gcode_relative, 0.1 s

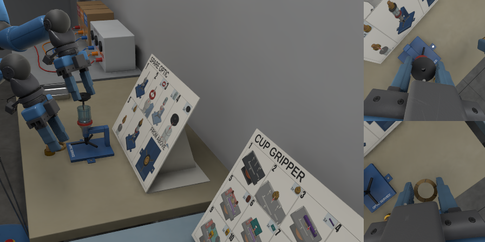R 537 -204 134, 42 1 -91, 3 -100 0, 45. L 537 -10 198, 36 -18 -91, -44 -90 0, 46. Base. Camera 1040 -1197 702, -15 89 -42, 98 17 2

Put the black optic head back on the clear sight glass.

T1 G91 G1 X0.0 Y0.0 Z0.0 A0.0 B0.0 C0.0 S35.4
T2 G91 G1 X0.1 Y0.0 Z-2.6 A0.0 B0.0 C0.0 S35.7
